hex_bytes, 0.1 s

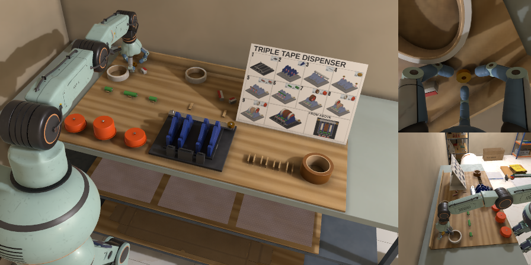R -260 1023 1505, 4 98 18, 6 -18 98, 44, tips 0 -30 131, 25 15 133, -26 15 133. Base. Camera 1035, 2 69 72, 100 -3 0

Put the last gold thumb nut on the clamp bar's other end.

8067FF803800800800B0F800800800800800800800800800800800800
